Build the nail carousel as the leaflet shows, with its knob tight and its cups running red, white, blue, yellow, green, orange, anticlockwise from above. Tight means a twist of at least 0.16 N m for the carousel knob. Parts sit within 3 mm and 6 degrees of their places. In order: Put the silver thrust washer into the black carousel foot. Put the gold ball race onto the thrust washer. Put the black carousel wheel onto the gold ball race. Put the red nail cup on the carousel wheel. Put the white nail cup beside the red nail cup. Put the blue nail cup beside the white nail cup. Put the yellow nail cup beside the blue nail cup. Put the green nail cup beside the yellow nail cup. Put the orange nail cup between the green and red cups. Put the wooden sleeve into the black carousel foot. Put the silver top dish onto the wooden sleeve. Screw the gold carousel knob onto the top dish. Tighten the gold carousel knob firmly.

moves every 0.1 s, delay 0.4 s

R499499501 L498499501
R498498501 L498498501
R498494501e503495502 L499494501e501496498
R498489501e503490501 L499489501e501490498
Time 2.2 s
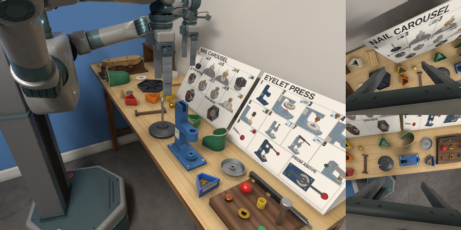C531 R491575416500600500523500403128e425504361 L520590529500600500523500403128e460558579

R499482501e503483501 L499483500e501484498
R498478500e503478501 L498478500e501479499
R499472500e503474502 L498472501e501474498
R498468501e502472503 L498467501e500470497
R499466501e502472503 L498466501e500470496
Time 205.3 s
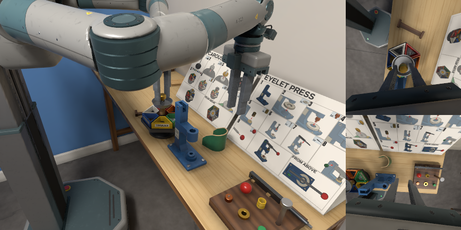C531 R545583393500600500540500408034e479526339 L489605453500600501554499584041e472522535

L499499501500430499500
L499499501500430500500
L498499501499431500500
L498499501500431500500e500505499
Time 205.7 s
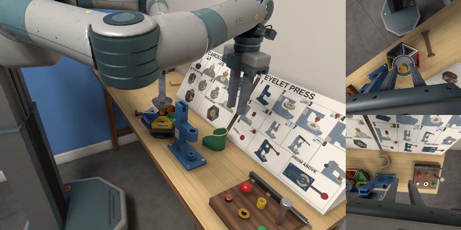C531 R545584393500600500540500408034e479525339 L489605453500600501486499599041e472523535

L498499501500431500500
L499498500500431500500
L499499500500431500500
L499499501500430500500e499506500
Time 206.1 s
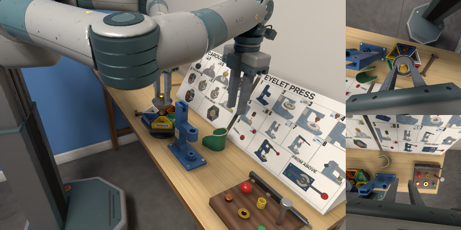C531 R545584392500600500540500408034e479525339 L489605453500600500418500557041e472524536

L499499501500430500500
L499499501500430499500
L498500501500431499500
L498499501500431500500e500507499
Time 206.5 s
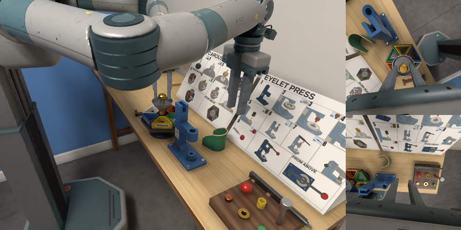C531 R545583393500600500540500408034e479525339 L489605453500600500402500480041e472526536

L499499501500431500500
L499499501500431500500
L498499500500431500500
L498499500499431499500
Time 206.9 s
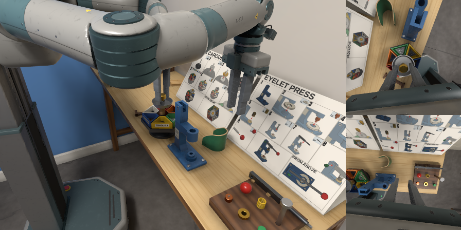C531 R545584393500600500540500408034e479525339 L489605454501600500448500414041e471529536

L498499501499430499500e498509500
L498499501500430499500
L498499501500432500500
L498500500500442500500
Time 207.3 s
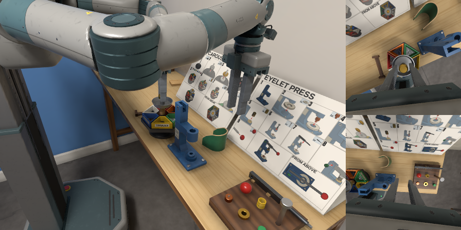C531 R545583392500600500540500408034e479526339 L489605453501600500537500407041e471532536

L499499501500453500500e499507499
L499499500500467500500
L499499501500478500500
L499499500500488499500
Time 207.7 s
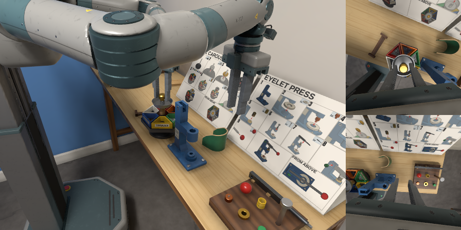C531 R545584393500600500540500408034e479525339 L489605453501600501592500461041e470535536

hold
hold
L498499501499500500494
hold
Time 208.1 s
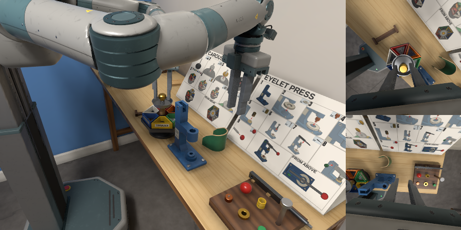C531 R545584393500600500540500408034e479525339 L489605453500600501600500490041e470536536

L499499501500500500494
L499499501
L499499501500500500494
hold
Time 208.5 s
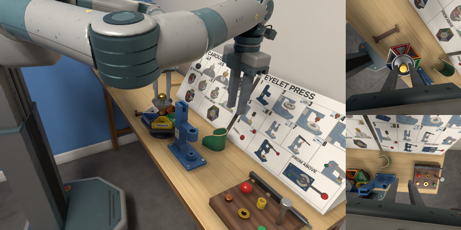C531 R545584393500600500540500408034e479525339 L489605453501600501600499493035e470536536

hold
hold
L499499501500508500500
L499500501500518500500
L499500501500534500500
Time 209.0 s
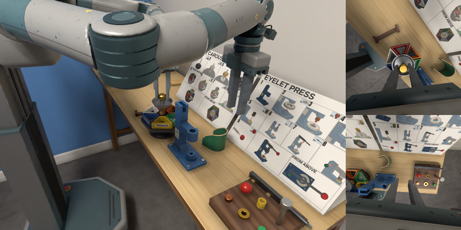C531 R545583393500600500540500408034e479525339 L489605453501600501600499493031e470537536

L499500501500547500500e502491499
L499500501500556500500
L499500501500560500500
L499500501500562500500
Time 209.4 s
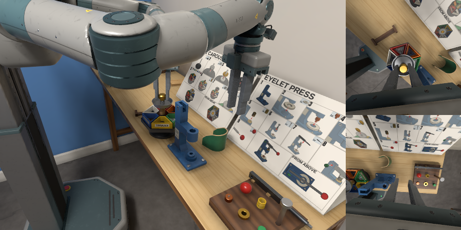C531 R545583393500600500540500408034e479525339 L489605453501600501598500481031e470536536

L499499501500562500500
L499499501500562500500e502491498
L498499501500562500500
L499499501500562500500
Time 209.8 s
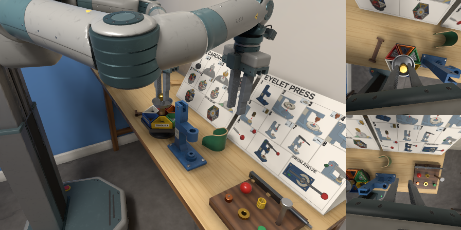C531 R545584392500600500540500408034e479525339 L489605453501600500559500420030e471533536

L499499501500562500500
L499499501500562499500e501492497
L498499501500561499500
L499499501500561499500
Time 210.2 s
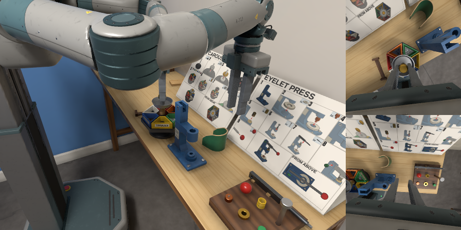C531 R545584392500600500540500408034e479525339 L489605453500600500500500400030e471531536

L499499501500562500500
L499499501501562500500
L499499501501562500500
L499499501500562500500e501493498
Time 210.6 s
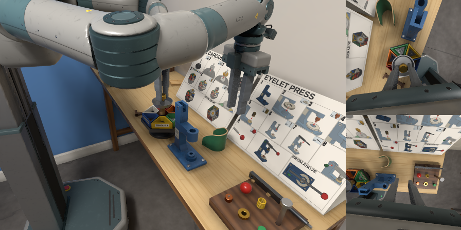C531 R545583393500600500540500408034e479525339 L489605453500600499427500432030e471528536

L499499501500562500500
L499499501500562500500
L499499501500561500500
L499499501500561500500
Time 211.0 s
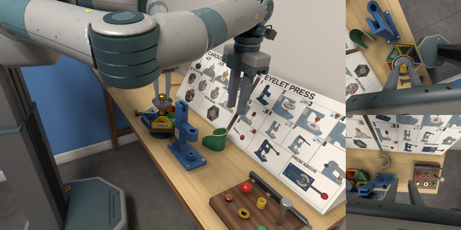C531 R545584393500600500540500408034e479525339 L489605453499600500401499489030e472527536

L499499501500562500500e501495498
L499499501500562500500
L499499501500562500500
L499499501500562500500
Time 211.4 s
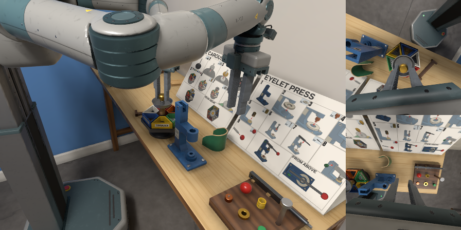C531 R545583393500600500540500408034e479525339 L489605453499600500419499558030e472525536

L499499501500562500500e500496499
L499499501500562500500
L499499501500562500500
L499499501500562500500
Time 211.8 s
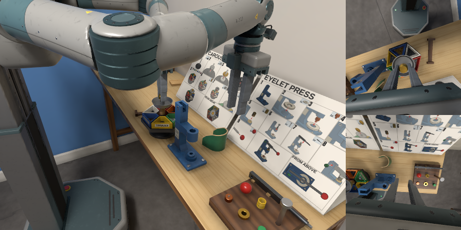C531 R545583393500600500540500408034e479525339 L489605453500600501487499599030e472523535

L499499501500560500500
L499499501500550500500
L499499501500537500500
L499499501500521500500
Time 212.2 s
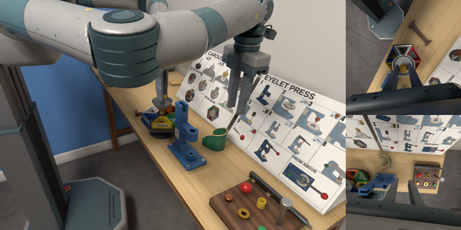C531 R545584393500600500540500408034e479524339 L489605453500600501549499587030e472522535

hold
hold
hold
hold
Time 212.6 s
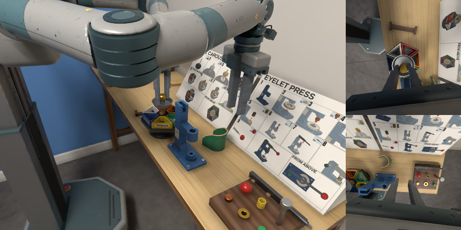C531 R545584393500600500540500408034e479525339 L489605453500600501588500548030e472521535

L499499500500500500515
L499499500500500500511
hold
hold
L498499501500496500500
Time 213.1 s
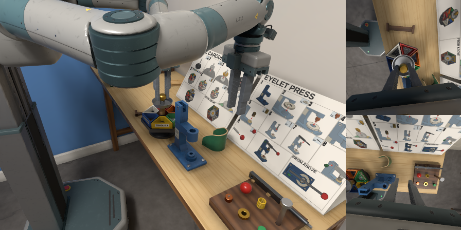C531 R545583393500600500540500408034e479524338 L489605453500600501590500544030e472521535

L498499501500489499500
L498499501500474499500
L499499501500456500500
L499499501500441500500
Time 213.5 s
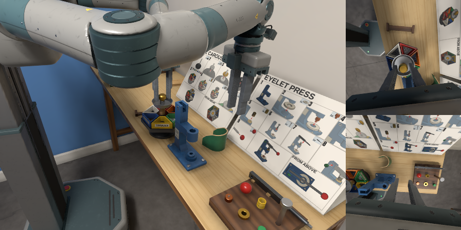C531 R545584393500600500540500408034e479524339 L489605453500600501590500544041e472521535

L499499501500434500500e500504499
L498499501500431500500
L498498501500431500500
L498498501500431500500
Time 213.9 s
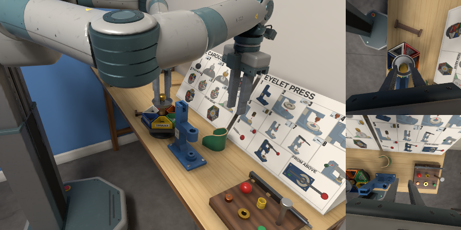C531 R545583393500600500540500408034e479524338 L489605453500600501570499572041e472522535

L499499501500431499500
L499499501500430499500e499506500
L499499501500430499500
L498499500500431500500
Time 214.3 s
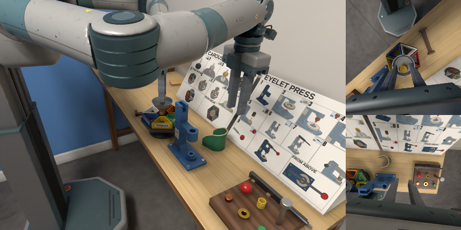C531 R545584393500600500540500408034e479525338 L489605453499600501496499600041e472524536

L498500500500431500500e500507498
L498500501500431500500
L499499501500431500500
L499499501500431500500
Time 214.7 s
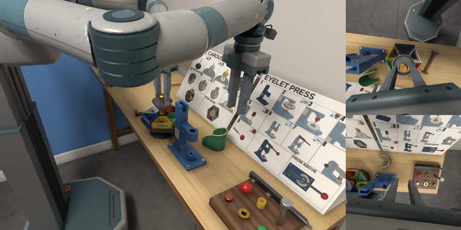C531 R545583393500600500540500408034e479524338 L489605454500600500424500565041e472526536

L499499500500430500500
L498499501500430500500e499508499
L498499501500431499500
L499499500500431499500
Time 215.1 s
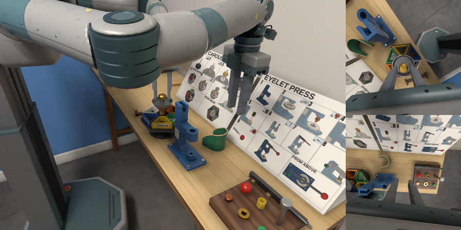C531 R545584392500600500540500408034e479525338 L489605454500600500401500490041e471528536

L499499500500431500500
L499499501500431500500e498511499
L499499501499431500500
L498499501500430499500
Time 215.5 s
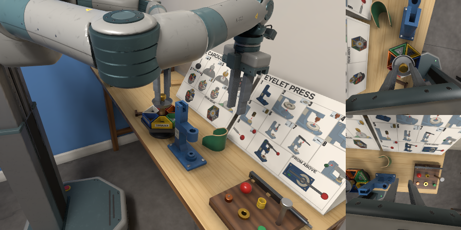C531 R545583393500600500540500408034e479525338 L489605454500600500440500420041e471531536

L498500501500430500500e498512499
L498499500500431500500
L499499501500431500500
L499499501500436499500
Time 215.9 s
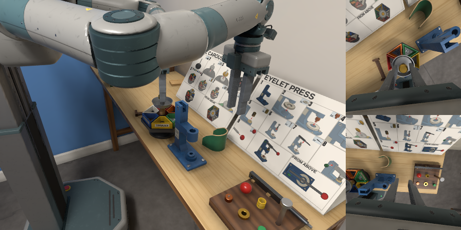C531 R545584393500600500540500408034e479524338 L489605454501600500527500404041e470536536

L499499501500446499500
L499499501500460499500
L498499500500473500500e499504499
L498499500500483500500
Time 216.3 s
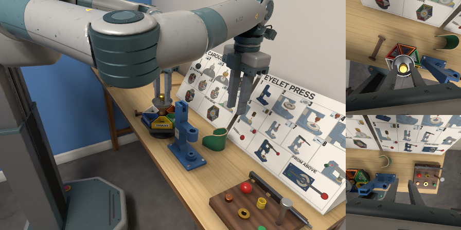C531 R545584393500600500540500408034e479525338 L489605453500600501588500453041e469540536

hold
hold
hold
L499499501500500500494
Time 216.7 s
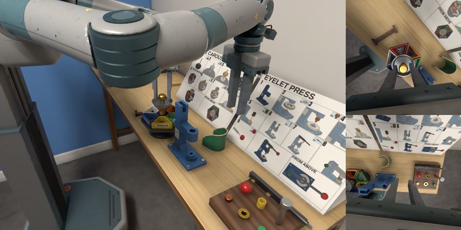C531 R545583393500600500540500408034e479525338 L489605453500600501599500489041e469543536

hold
hold
L498499501500500499494
hold
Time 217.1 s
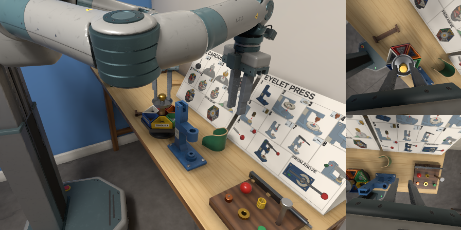C531 R545584393500600500540500408034e479525338 L489605453500600501600500493040e469542535

L499499501499500499494
hold
L499499501500500500500
hold
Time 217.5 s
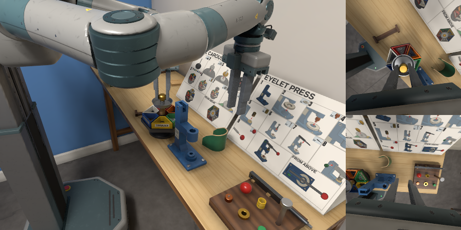C531 R545584393500600500540500408034e479525338 L489605453501600501600499493031e469542536

hold
hold
L499500501500508500500
L499500501500517500500
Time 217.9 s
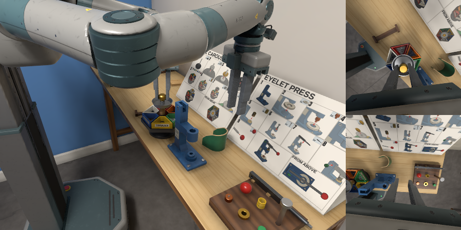C531 R545583393500600500540500408034e479525338 L489605453501600501600499493031e469543536

L499500501500528500500
L499500501500536500500
L499500501500541500500
L499500501500543500500e502490500
L499500501500544500500
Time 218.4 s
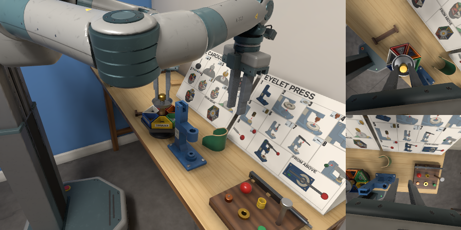C531 R545583393500600500540500408034e479525339 L489605453501600501599500486031e469542536

L499500501500544500500
L499500501500544500500
L499500501500544500500
L499500501500544500500
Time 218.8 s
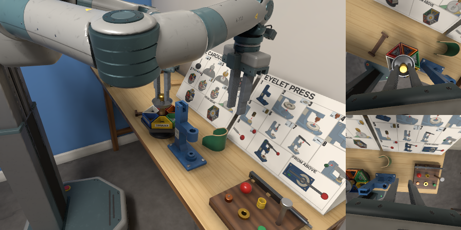C531 R545583393500600500540500408034e479524339 L489605453501600500579500439030e469539536

L499500501500544500500e502491499
L499500501500544500500
L499500501500544500500
L499500501500544500500
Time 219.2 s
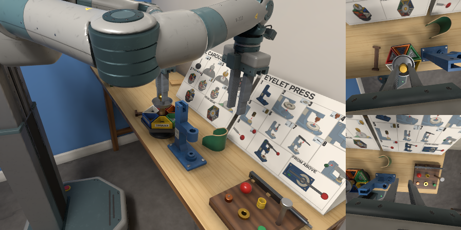C531 R545584393500600500540500408034e479524339 L489605453501600500538500407030e470536536

L499500501500544500500
L499500501500544500500
L499500501500544500500
L499500501501544500500
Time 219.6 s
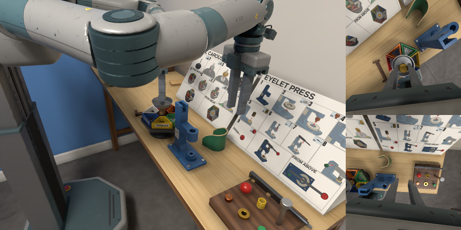C531 R545583393500600500540500408034e479524339 L489605454501600500493500400030e470534536

L499500501501544500500e502492497
L499500501500544500500
L499500501500544500500
L499500501500544500500
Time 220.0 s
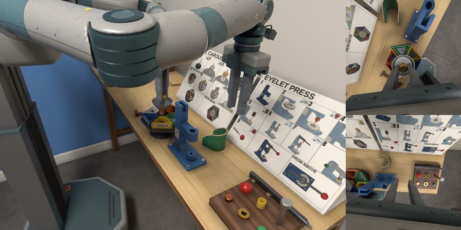C531 R545583393500600500540500408034e479524339 L489605453500600499444500417030e471532537

L499500501500544500500
L499500501500544500500
L499500501500544500500e501494498
L499500501500544500500
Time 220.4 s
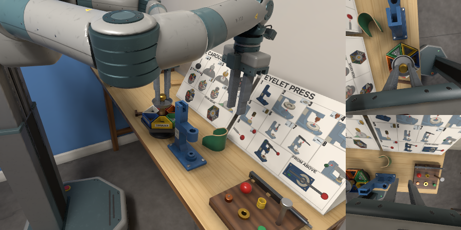C531 R545583393500600500540500408034e479525339 L489605453500600499410500456030e471530536

L499500501500544500500
L499500501500544500500
L499500501500544500500
L499500501500544500500
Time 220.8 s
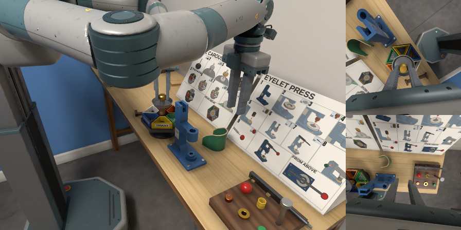C531 R545583393500600500540500408034e479525339 L489605453499600500401500513030e471527536

L499499501500544500500
L499499501500544500500e501494498
L499499501500544500500
L499499501500544500500
